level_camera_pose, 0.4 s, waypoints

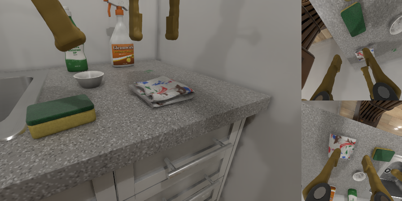R 8 -2 292, 0 100 0, -87 0 -49, 60. L -105 -1 201, 31 92 22, -44 -7 89, 60. Camera 1056, 0 42 91, 100 -1 0
R502500323500600500413500451060 L474500300531592522456493589060

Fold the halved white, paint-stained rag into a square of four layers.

done
